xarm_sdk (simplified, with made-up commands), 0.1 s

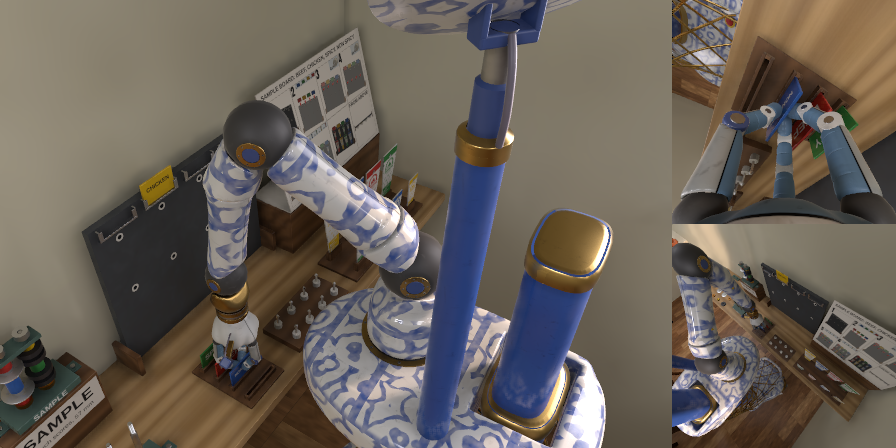R 358 123 51, 0 0 -100, 100 -4 0, 6, tips 0 -11 148, 9 6 147, -9 6 148. Base. Camera -204 691 1088, 39 -65 -65, -86 -51 0
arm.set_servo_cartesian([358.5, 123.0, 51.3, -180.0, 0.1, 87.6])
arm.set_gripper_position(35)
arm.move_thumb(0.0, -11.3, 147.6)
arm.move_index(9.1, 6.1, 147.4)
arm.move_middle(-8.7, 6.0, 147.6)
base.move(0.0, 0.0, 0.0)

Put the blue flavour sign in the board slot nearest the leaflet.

arm.set_servo_cartesian([358.5, 123.0, 51.2, -180.0, 0.1, 87.6])
arm.set_gripper_position(0)
arm.move_thumb(0.0, -5.3, 144.6)
arm.move_index(5.1, 3.1, 144.4)
arm.move_middle(-3.7, 2.1, 144.6)
